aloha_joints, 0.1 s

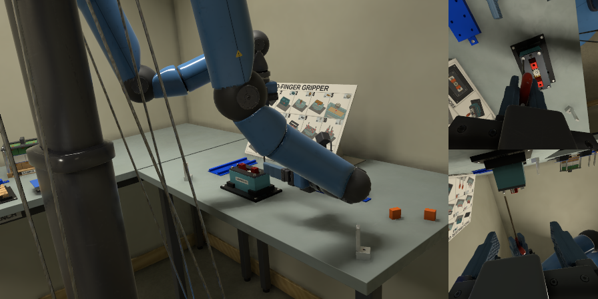R joints 31 0 53 79 -105 51, 355 -135 921, 22 98 0, -98 22 0, 80. L joints -37 10 98 0 -109 -94, 412 -34 1000, 0 0 -100, -76 65 0, 16. Torso joints 843. Base. Camera -410 -699 1238, 68 68 -27, 68 -72 -10
[-0.645, 0.182, 1.714, 0.002, -1.895, -1.637, 0.17, 0.545, -0.005, 0.918, 1.372, -1.824, 0.891, 0.85, 0.843, 0.000, 0.000, 0.000]

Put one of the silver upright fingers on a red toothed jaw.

[-0.632, 0.179, 1.747, 0.002, -1.925, -1.589, 0.09, 0.545, -0.006, 0.919, 1.372, -1.824, 0.891, 0.85, 0.843, 0.000, 0.000, 0.001]
